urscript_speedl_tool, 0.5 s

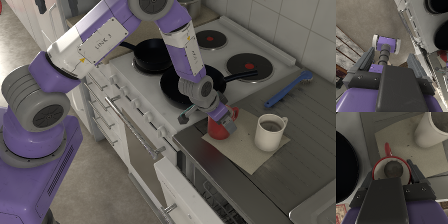R 152 774 767, 42 87 27, 54 0 -84, 80. L -345 497 978, 0 100 0, 98 0 -19, 94. Camera 1723, -2 69 72, 100 2 0

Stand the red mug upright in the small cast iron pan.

speedl(in_tool([0.010, -0.001, -0.018, 0.00, 0.00, 0.00]), a=5) # right
rq_move(62) # right
speedl(in_tool([0.000, 0.000, 0.000, 0.00, 0.00, 0.00]), a=5) # left
rq_move(0) # left
